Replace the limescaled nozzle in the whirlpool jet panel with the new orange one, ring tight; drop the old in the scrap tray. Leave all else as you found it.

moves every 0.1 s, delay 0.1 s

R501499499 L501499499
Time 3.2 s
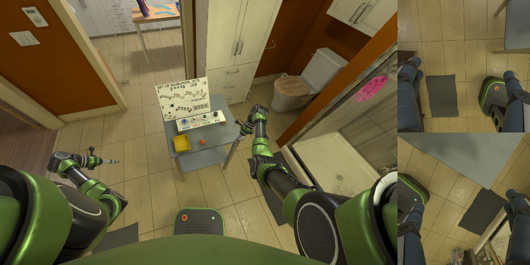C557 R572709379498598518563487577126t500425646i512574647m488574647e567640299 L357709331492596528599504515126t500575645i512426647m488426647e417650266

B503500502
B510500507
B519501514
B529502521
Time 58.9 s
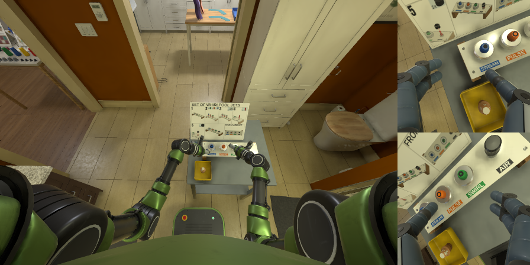C557 R562708350503587550579529446085t500449645i512550647m488550647e551655230 L504709358519582555588511454070t500544646i512457647m488457647e448656255

hold
R500500499501500500500
hold
hold
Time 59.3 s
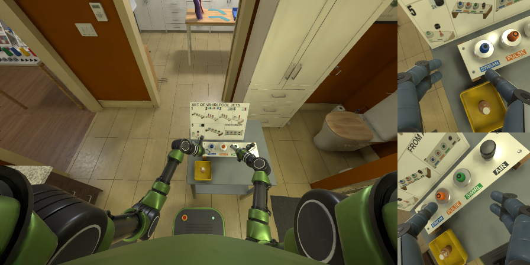C557 R563708349504585553578531446085t500448645i512550647m488550647e550654227 L504709358519582555588511454070t500544646i512457647m488457647e448656255

hold
hold
hold
hold
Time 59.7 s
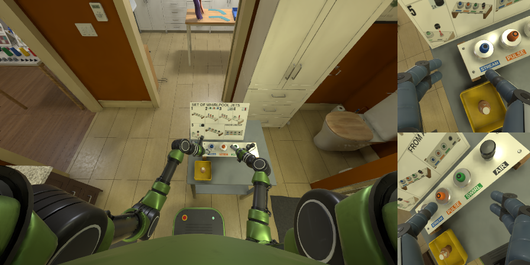C557 R563708349504584553578531446085t500448645i512550647m488550647e550654227 L504709358519582555588511454070t500544646i512457647m488457647e448656255

hold
hold
hold
hold
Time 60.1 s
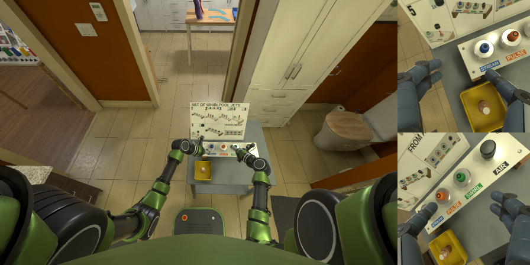C557 R563708348504584553578531446085t500448645i512550647m488550647e550654227 L504709358519582555588511454070t500544646i512457647m488457647e448656255

hold
hold
hold
hold
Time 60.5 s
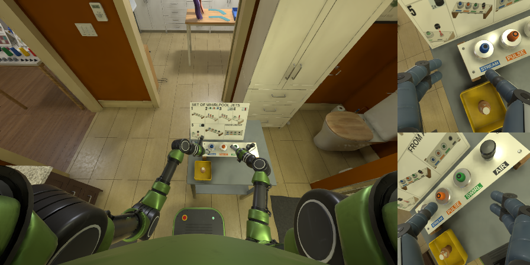C557 R563708348504584553578531446085t500448645i512550647m488550647e550654227 L504709358519582555588511454070t500544646i512457647m488457647e448656255

done
